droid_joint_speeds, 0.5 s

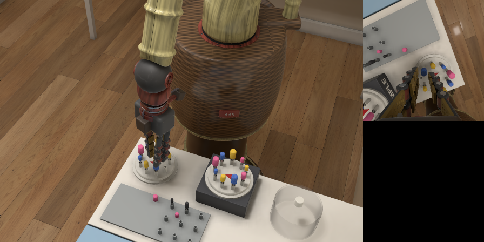R joints 31 9 43 108 -2 20 16, 391 -215 104, -1 -1 -100, -70 -71 1, 22. Torso joints 282. Camera 1174 -181 1058, -69 3 -73, 3 100 1

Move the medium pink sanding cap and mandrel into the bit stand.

[-0.12, 0.33, -0.04, -0.35, 0.04, 0.05, -0.06, 0.84, 0.000]
